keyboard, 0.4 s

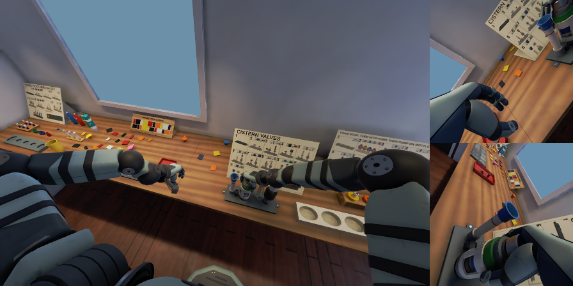R 157 631 357, 0 100 0, -58 0 81, 51, tips 13 7 104, 18 71 106, 4 69 105, -11 68 102. L -162 561 344, 0 100 0, -36 0 -93, 28, tips 13 -19 105, 20 -59 105, 5 -60 105, -8 -34 55. Base. Head 16 44. Camera 754, 0 70 72, 100 0 0

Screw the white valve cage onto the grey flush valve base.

R> e42 x18 thumb 4 35 -14 index -1 -23 -5 middle 0 -12 -3 ring 0 -2 0 L> d1 s1 x1
